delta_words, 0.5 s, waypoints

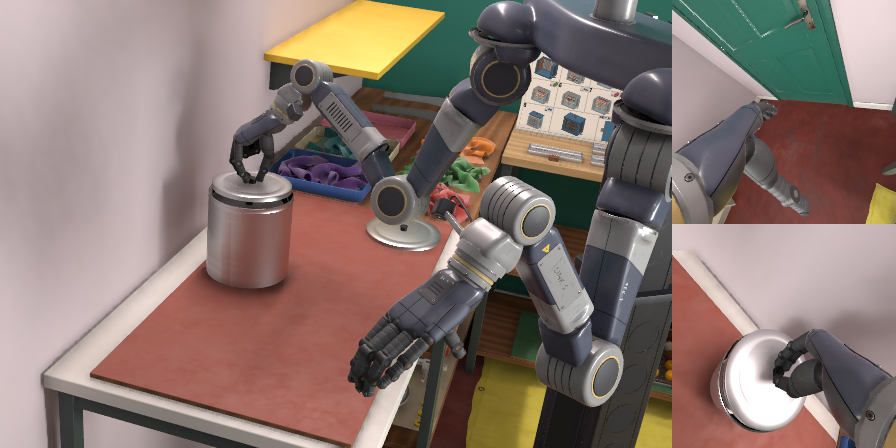R -107 681 1673, 5 100 2, -100 5 0, 11, tips 15 34 125, 24 60 126, 7 59 125, -10 43 56, -22 42 51. L 147 609 906, 0 100 0, 86 0 50, 96, tips 15 29 113, 21 -123 113, 4 -123 114, -13 -124 111, -29 -119 91. Base. Camera 910, 4 42 91, 100 -9 0

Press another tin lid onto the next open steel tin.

R left 1 down 2 near 1 tipaway 2 close 11t501511497i499492498m499497499r500500500l500500500 L right 0t499500500i500500500m500500500r500500500l500499499 B500500500
